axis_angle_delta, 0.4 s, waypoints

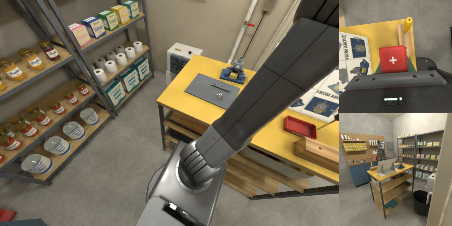R 442 -392 1157, -2 -40 -92, -100 5 0, 42. Base. Head 29 54. Camera -104 34 1519, 51 28 -81, 48 -88 0

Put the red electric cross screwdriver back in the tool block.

position: -6.0 -3.3 -1.3; rotation: -0.48 -0.88 0.03 0.1; gripper: 2.9
base: 0.0 0.0 0.0
head: -0.1 -0.1
